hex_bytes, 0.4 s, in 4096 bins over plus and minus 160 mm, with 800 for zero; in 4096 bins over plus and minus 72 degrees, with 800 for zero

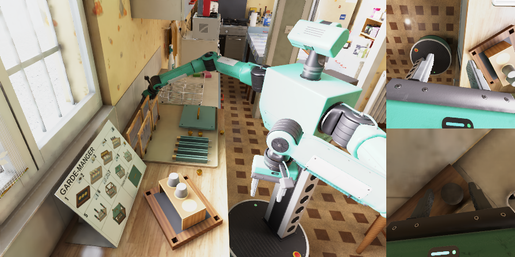R -303 793 1508, -45 82 36, 61 -1 79, 66. L 234 539 469, 0 100 1, -97 0 24, 63. Base. Camera 837, 2 56 83, 100 -4 0

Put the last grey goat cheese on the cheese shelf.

7FE7FF8148008008006558008008008008008006DB800800800
